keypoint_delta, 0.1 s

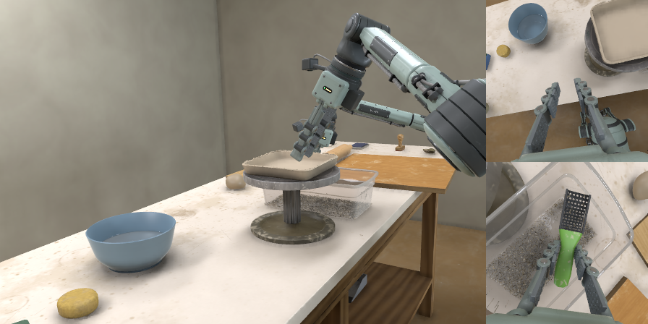R 182 336 1318, -31 94 12, -1 -13 99, 30. L 115 163 853, -41 86 28, 57 0 82, 32. Camera 427, -1 21 98, 100 5 0

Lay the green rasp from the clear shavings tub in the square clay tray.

R501488499499499505499501493 L500500500
